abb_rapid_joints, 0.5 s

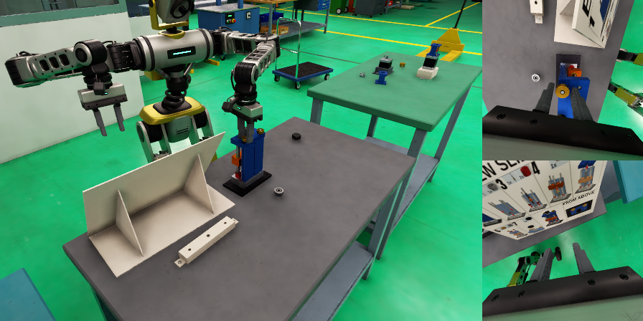R joints 106 81 -87 116 -84 99 -145, 377 -367 293, 14 0 -99, 0 -100 0, 40. L joints 96 5 -97 63 -82 88 148, 521 1 214, 0 1 -100, -100 -2 0, 33. Torso joints 426. Base. Camera 1233 -534 703, -68 49 -55, 59 81 0
T_ROB_R: MoveAbsJ [106.1,81.2,-87.4,115.7,-84.2,99.0,-145.3], vmax, fine, tool0;
T_ROB_R: g_MoveTo 39.6;
T_ROB_L: MoveAbsJ [96.5,5.3,-96.6,62.7,-81.8,87.9,148.1], vmax, fine, tool0;
T_ROB_L: g_MoveTo 32.6;
Set_torso [426.2];
Set_base [0.0,0.0,0.0];

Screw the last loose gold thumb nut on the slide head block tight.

T_ROB_L: MoveAbsJ [95.7,5.6,-95.2,62.9,-83.2,88.4,108.8], vmax, fine, tool0;
T_ROB_L: g_MoveTo 12.6;
